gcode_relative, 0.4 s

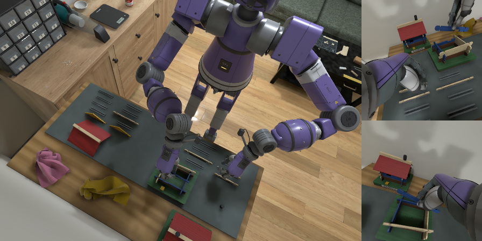R 538 14 153, 4 27 -96, 99 -14 0, 0, tips 15 39 124, 25 52 126, 7 54 125, -10 43 55. L 395 187 100, -8 -34 -94, -99 -5 11, 13, tips 15 -33 124, 23 -60 125, 6 -60 125, -10 -41 66. Base. Camera 739 54 970, -46 -13 -88, -45 89 11

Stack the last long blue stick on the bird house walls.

T1 G91 G1 X22.0 Y7.3 Z-30.0 A-13.3 B-1.3 C6.4 S0.1
T2 G91 G1 X-14.1 Y32.0 Z-41.0 A16.0 B-7.4 C-3.6 S12.3
